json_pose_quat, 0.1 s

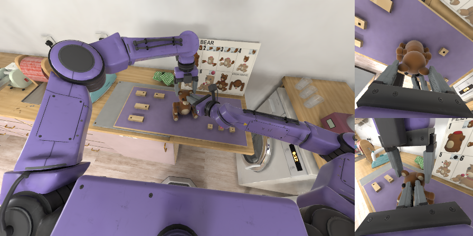R 518 -17 164, 68 63 -37, 68 -73 0, 11. L 549 10 174, -13 -4 -99, 26 -97 0, 76. Base. Head 6 58. Camera 119 7 615, 53 5 -85, 10 -99 0
{"right": {"position": [0.518, -0.017, 0.164], "rotation": [0.205, -0.771, -0.304, -0.520], "gripper": 0.011}, "left": {"position": [0.549, 0.010, 0.174], "rotation": [0.011, 0.989, 0.129, -0.068], "gripper": 0.076}, "base": [0.000, 0.000, 0.000], "head": [0.101, 1.014]}

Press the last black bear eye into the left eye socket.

{"right": {"rotation": [0.206, -0.771, -0.305, -0.520], "gripper": 0.000}, "left": {"position": [0.549, 0.011, 0.174], "rotation": [0.012, 0.989, 0.130, -0.067], "gripper": 0.066}, "head": [0.100, 1.013]}
